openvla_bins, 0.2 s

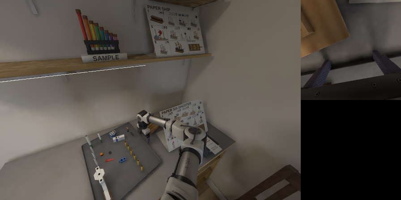R -52 301 812, 0 85 52, 63 40 -67, 100. Base. Head 0 31. Camera 695, 0 -85 -52

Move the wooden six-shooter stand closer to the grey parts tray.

124 129 125 128 128 128 233 128 128 128 128 128
